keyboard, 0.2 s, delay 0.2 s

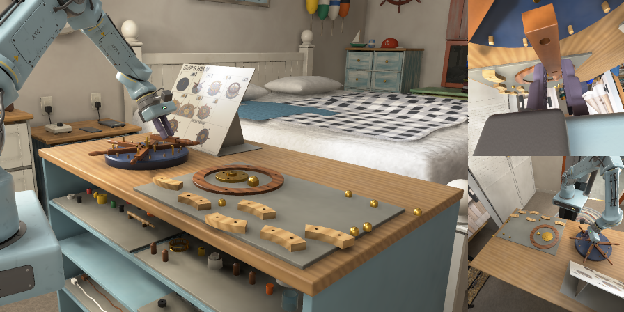R -195 245 1175, 46 87 -20, 52 -8 85, 17. Base. Camera 332, 0 25 97, 100 -1 0

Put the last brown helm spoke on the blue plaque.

> f5 x17
